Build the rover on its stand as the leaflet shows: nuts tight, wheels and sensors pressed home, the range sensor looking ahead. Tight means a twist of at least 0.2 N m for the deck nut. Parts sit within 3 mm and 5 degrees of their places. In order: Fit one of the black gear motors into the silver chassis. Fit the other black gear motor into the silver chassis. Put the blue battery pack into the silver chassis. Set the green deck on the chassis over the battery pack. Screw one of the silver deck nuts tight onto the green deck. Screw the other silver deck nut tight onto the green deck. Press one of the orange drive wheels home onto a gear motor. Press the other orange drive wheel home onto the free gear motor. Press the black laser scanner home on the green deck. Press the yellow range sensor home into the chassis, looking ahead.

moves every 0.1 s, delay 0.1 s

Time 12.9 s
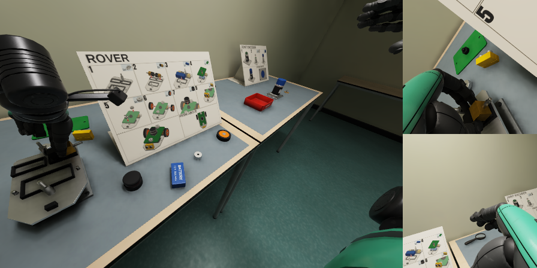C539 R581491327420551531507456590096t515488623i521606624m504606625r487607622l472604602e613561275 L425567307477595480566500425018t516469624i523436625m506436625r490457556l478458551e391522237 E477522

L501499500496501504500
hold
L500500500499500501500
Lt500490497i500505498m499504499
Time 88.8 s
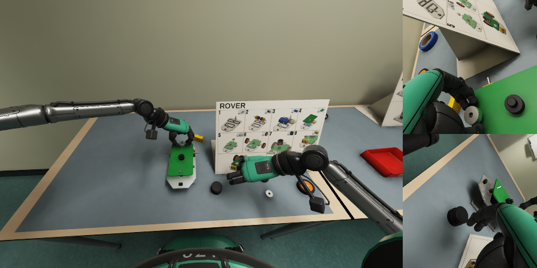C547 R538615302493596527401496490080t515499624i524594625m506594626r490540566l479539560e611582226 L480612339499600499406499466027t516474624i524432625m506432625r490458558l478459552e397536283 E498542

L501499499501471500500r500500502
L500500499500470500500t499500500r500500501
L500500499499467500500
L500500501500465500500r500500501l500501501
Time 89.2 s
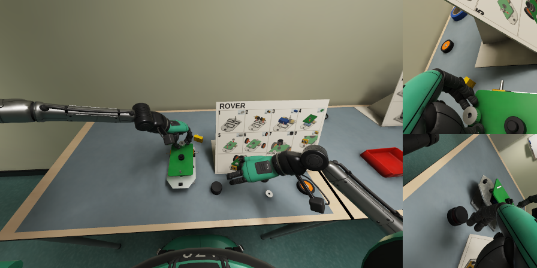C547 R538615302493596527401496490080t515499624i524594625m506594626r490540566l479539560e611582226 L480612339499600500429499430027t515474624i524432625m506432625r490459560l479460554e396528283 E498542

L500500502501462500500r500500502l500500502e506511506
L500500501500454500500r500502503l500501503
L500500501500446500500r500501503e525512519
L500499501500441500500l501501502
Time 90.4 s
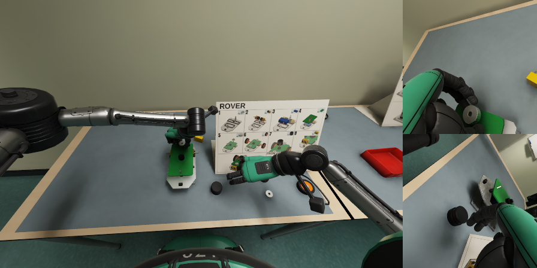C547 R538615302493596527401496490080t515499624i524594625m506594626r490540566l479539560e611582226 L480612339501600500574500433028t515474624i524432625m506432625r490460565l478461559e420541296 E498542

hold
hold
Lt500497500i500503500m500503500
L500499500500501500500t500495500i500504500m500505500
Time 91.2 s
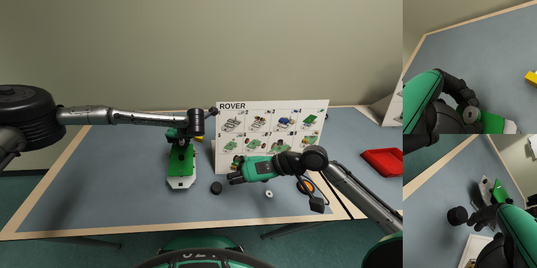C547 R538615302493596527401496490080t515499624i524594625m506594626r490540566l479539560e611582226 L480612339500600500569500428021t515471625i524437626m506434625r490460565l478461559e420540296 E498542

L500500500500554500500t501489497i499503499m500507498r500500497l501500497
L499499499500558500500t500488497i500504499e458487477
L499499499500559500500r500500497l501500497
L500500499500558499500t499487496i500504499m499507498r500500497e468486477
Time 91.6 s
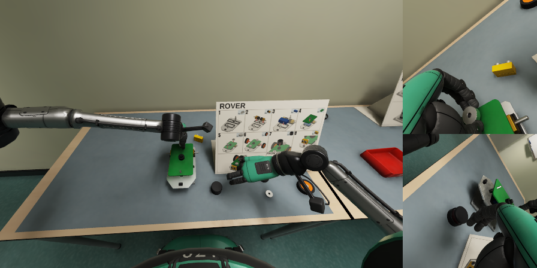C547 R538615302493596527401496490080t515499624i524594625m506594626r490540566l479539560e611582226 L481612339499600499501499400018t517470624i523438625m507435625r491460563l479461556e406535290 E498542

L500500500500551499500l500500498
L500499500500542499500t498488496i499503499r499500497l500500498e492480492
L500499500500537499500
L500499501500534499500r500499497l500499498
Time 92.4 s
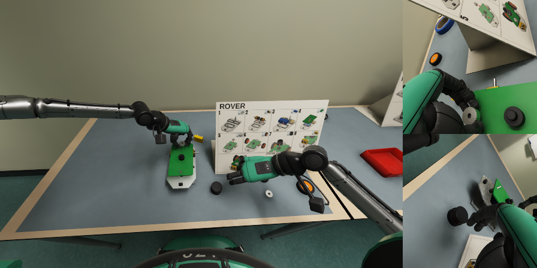C547 R538615302493596527401496490080t515499624i524594625m506594626r490540566l479539560e611582227 L480612339499600500411499455018t516471624i523439625m506437625r490459557l479460552e398527284 E498542

L500499502500541500500e506544504
L500499502500548499500t497487496m501505498r500498499l500499499
L500500502499553499500
L501499502499557499500e543511526
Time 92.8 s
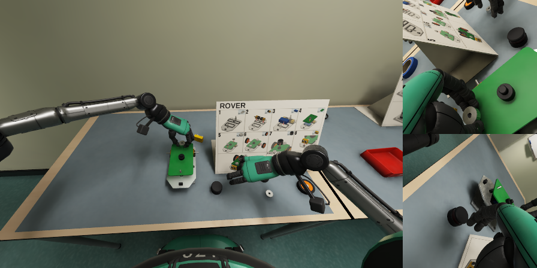C547 R538615302493596527401496490080t515499624i524594625m506594626r490540566l479539560e611582226 L480612339499600501401499513018t517470624i523439625m506436625r490458556l478458551e400542285 E498542

L501500501500559500500t495488497
L502500501500560500500
L502500501500560500500e559496522
L503500501499559500500
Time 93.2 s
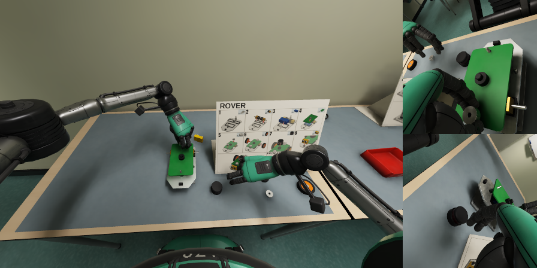C547 R539615302494596527401496490080t515499624i524594625m506594626r490540566l479539560e611582226 L479612339500600501442500582018t516470624i523438625m507436625r490457556l478458551e418546295 E498542

L503500501500559501500e554493512
L503500500500554501500
L503500499500534501500
L503500499499514501500
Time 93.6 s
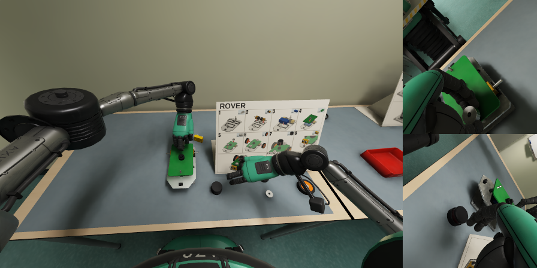C548 R538615302493596527401496490080t515499624i524594625m506594626r490540566l479539560e611582226 L479612339501600501516499599018t516470624i523438625m507435625r490457556l478458551e438543300 E498542

hold
hold
L503500498500499500500t497492497i500502499m499505498
Lt499498500i500501500m500502500
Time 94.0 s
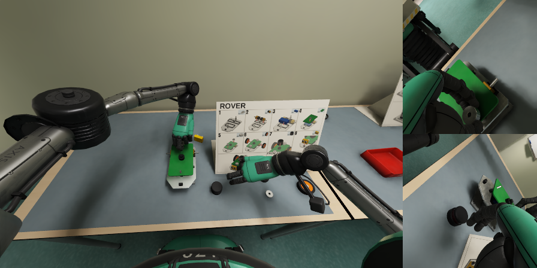C548 R539615302493596527401496490080t515499624i524594625m506594626r490540566l479539560e611582226 L479612339500600500521500598018t516470624i523438625m507435625r490457556l478458551e441543300 E498542

L503500498500498500500t500501500i500499500m500499500
L503500498500495500500t500501500i500498500m500498500
L503500499500477500500t499501500i500498500m500498500
L502500499500458500500t499502500i500498500m500497500e473503496
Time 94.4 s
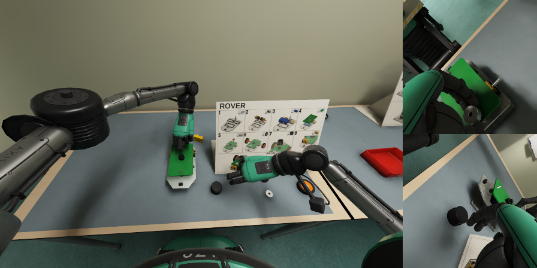C547 R538615302493596527401496490080t515499624i524594625m506594626r490540566l479539560e611582226 L480612339500600500514500599023t516472625i524436625m507434625r490457556l478458551e440543300 E498542

L499500499500446500500i499498500m500497500
L499500499500442499500t500502499e448501488
L499499500500441499500t500501500
L500499500500441499500e444497478
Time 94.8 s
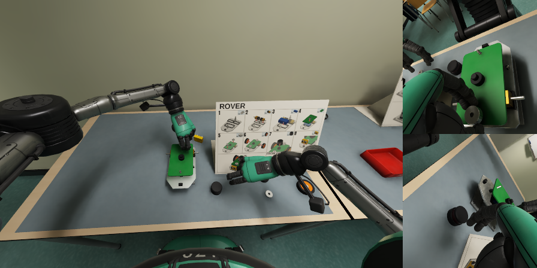C547 R538615302493596527401496490080t515499624i524594625m506594626r490540566l479539560e611582226 L480613339499600501442499581027t515474624i523434625m507431625r490457556l478458551e425545297 E498542

L500499499500441499500
L500499499500441499500i501500500r500501502l500501501e452490473
L500499499500446499500i501499500m500501500
L501499499500451499500r500502506l501502505e474477483
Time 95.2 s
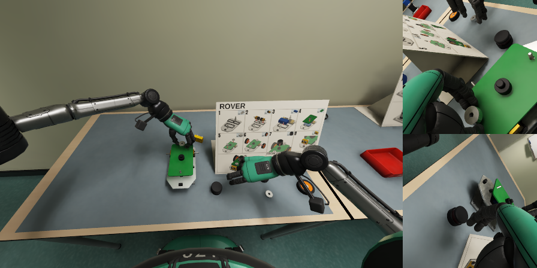C547 R538615302493596527401496490080t515499624i524594625m506594626r490540566l479539560e611582226 L480613339498600500401498512028t515475625i523433625m507431625r490458557l478459551e404543288 E498542

L501500499500456499500r500501504l501501504
L501499500501462499500
L501499499501467499500r500500502l500500502
L501500499500469499500e497490497
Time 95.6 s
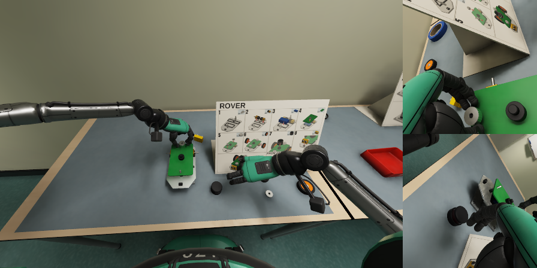C548 R538615302493596527401496490080t515499624i524594625m506594626r490540566l479539560e611582226 L480612339499600500411499454028t515475625i524433625m507432625r490459561l478460555e396533282 E498542

L501500499499467500500r500500502l500500502
L500500501500464500500r500500502
L500499501501463500500r500500502l500500502
L500499501500458500500i500499501
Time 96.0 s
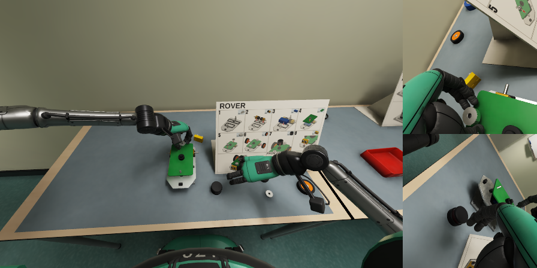C547 R538615302493596527401496490080t515499624i524594625m506594626r490540566l479539560e611582226 L480612339500600500442499419028t515475625i524433625m507432625r490459564l478460558e396532282 E498542

L500500501500450500500r500501501l501500501e520512516
L500500502500443500500r500501501
L500500501500441501500l501501501
L500500501500441501500e545515525
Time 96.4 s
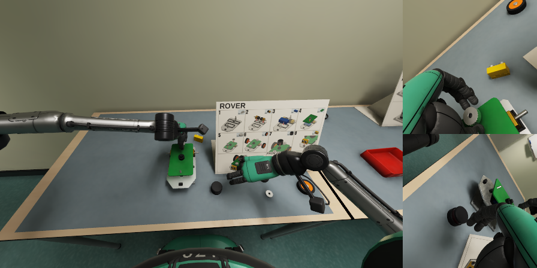C547 R538615302493596527401496490080t515499624i524594625m506594626r490540566l479539560e611582226 L481612339501600500510500400028t515475625i524431626m507432625r490460565l479460559e402537287 E498542

L500500500499441501500
L500500499499453502500
L500501498499475502500
hold
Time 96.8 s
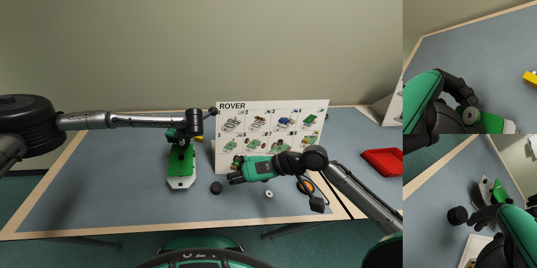C547 R538615302493596527401496490080t515499624i524594625m506594626r490540566l479539560e611582226 L480612339501600500573500431028t515475625i524431626m507432625r490460566l479461560e418544295 E498542

hold
L499500499
hold
Lt500496500i500505500m500503500
Lt500494500i500507500m500505500
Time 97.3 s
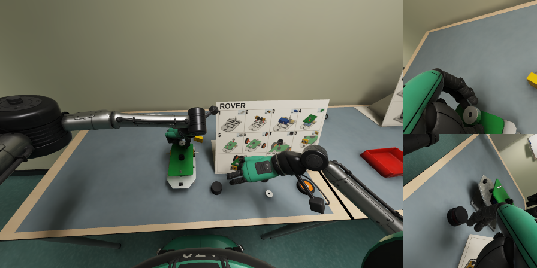C547 R538615302493596527401496490080t515499624i524594625m506594626r490540566l479539560e611582226 L480612339500600500574500433028t515475625i524431626m507432625r490460566l479461560e420544296 E498542

L500499500500501500500t500494500m500505500
L500499500500502500500t500498499i500502499m500501499
L500500500500505500500t500493498i499503499m499503499r500500499l500500499
L500500500500523500500t500488496i499505498m499505498r500500497l500500497e483490495
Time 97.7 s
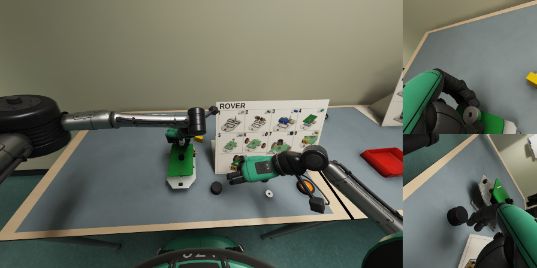C547 R538615302493596527401496490080t515499624i524594625m506594626r490540566l479539560e611582226 L480612339500600500573500432021t516471625i524437626m507435626r490460566l479461560e420544296 E498542

L500499500500543500500t500487496i499506498m500506498l501500497
L499499499500554500500t500489497i499505498m500505498r500500497e458483481
L499499499500558499500t500488497m500505498r500500497l501499497
L499499500500559499500e460486474
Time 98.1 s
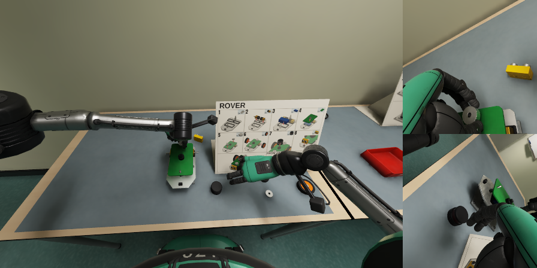C548 R538615302493596527401496490080t515499624i524594625m506594626r490540566l479539560e611582226 L480612339499600499531500405018t516470624i524438625m506435625r490460563l479461557e409539292 E498542

L500499500500558499500r500500497l500500498
L500499500501551499500r500499497l500500498e480485484
L500499500501543499500e491481492
L500499500500538499500
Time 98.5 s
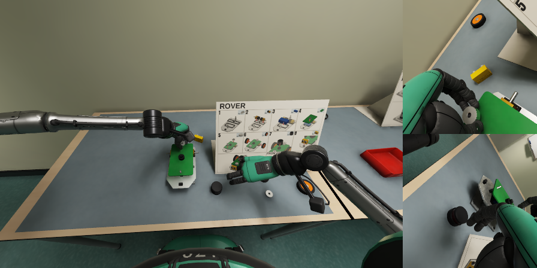C547 R538615302493596527401496490080t515499624i524594625m506594626r490540566l479539560e611582226 L481612339499600499454499411018t516470624i523438625m506436625r490460559l479461554e397534283 E498542

L500499501500534499500r499499498l500499499
L500499502501532499500
L500499502501530499500
L500499502500531499500t498488496r500499499l500499499e500524501
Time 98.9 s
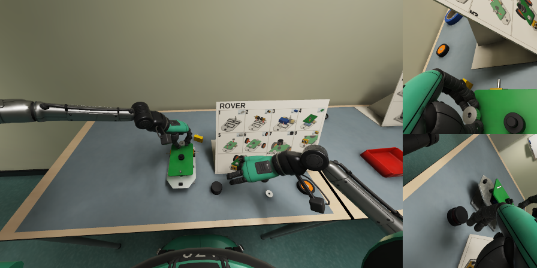C547 R538615302493596527401496490080t515499624i524594625m506594626r490540566l479539560e611582226 L480612339499600500417499444018t516470624i523438625m506436625r490459557l479459552e396529283 E498542

L500499502500536500500
L500499501500541499500
L501499501500547499500
L501499501499553500500e534516522
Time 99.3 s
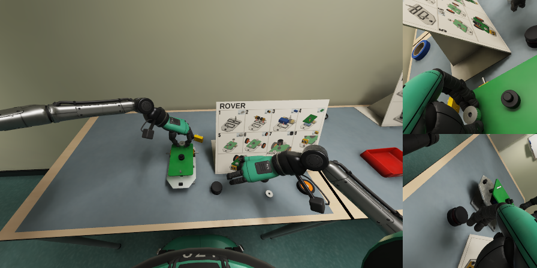C547 R538615302493596527401496490080t515499624i524594625m506594626r490540566l479539560e611582226 L480612339499600501400499491018t517470624i524438625m506436625r490458556l478458551e398538284 E498542

L501499501499557500500
L502499501499559500500e553506527
L502499501500559500500
L502500500500559500500t497488497r500499500
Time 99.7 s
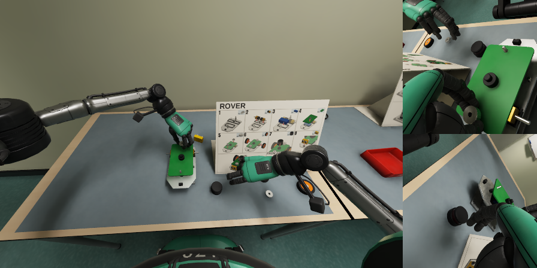C547 R538615302494596527401496490080t515499624i524594625m506594626r490540566l479539560e611582226 L480612339500600500423500563018t516470624i524438625m506436625r490458556l478458551e414544293 E498542

L502500500500559500500e556498515
L502500500500560501500
L502500500500551501500
L502500499499529501500
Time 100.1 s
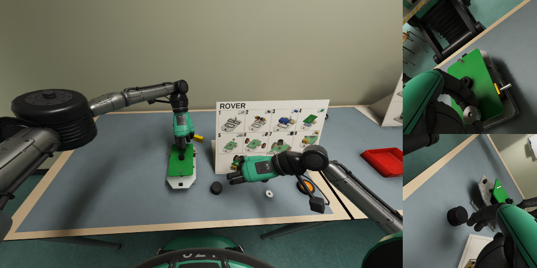C547 R538615302494596527401496490080t515499624i524594625m506594626r490540566l479539560e611582226 L479612339501600501495499600018t516470624i524438625m506436625r490457556l478458551e435543300 E498542

hold
L502500498500502501500t496489496
hold
hold
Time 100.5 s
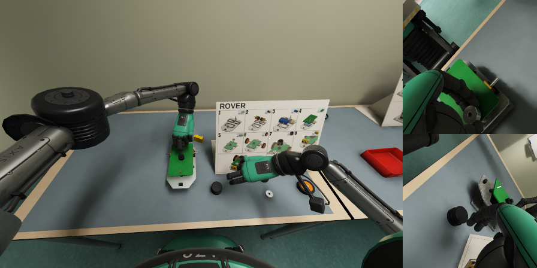C548 R539615302493596527401496490080t515499624i524594625m506594626r490540566l479539560e611582226 L479612339501600500521500598018t516470624i524438625m506436625r490457556l478458551e440543300 E498542

Lt498492498i500503500m500503499
L502500499500499500500t500498500i500501500m500501500
L502500499500498500500t500501500i500499500m500499500
L502500499500494500500t500501500i500498500m500498500
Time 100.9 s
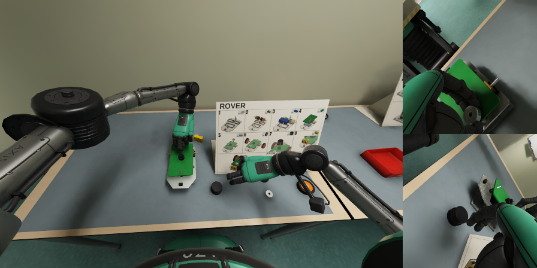C547 R538615302493596527401496490080t515499624i524594625m506594626r490540566l479539560e611582226 L479612339500600500520500598020t515471624i524437625m506435625r490457556l478458551e440543300 E498542

L502500499500477500500t500502500i500498500m500498500e488501499
L501500499500458500500t500502500i500498500m500498500
L499500499499446500500i499498500e458502493
L499500499499442499500
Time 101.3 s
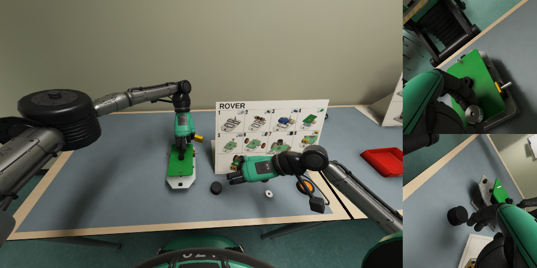C547 R538615302493596527401496490080t515499624i524594625m506594626r490540566l479539560e610582226 L480612339500600501480499598025t515473624i524435625m506433625r490457556l478458551e435544300 E498542

L499499500500440499500
L500499499500440499500e443497478
L500499499500441499500i500499500
L500499499500442499500i500499500r500501502l500501501
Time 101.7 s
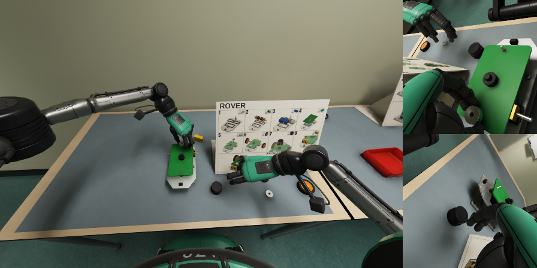C548 R538615302493596527401496490080t515499624i524594625m506594626r490540566l479539560e611582226 L480612339499600500414499551026t515474624i523434625m506433625r490457556l478458551e413544293 E498542

L500499499500446499500e463486477
L501499500500451499500r500501502l501501502e475475483
L501499500501457499500r500500502
L501499500501463499500r500500502l500500502
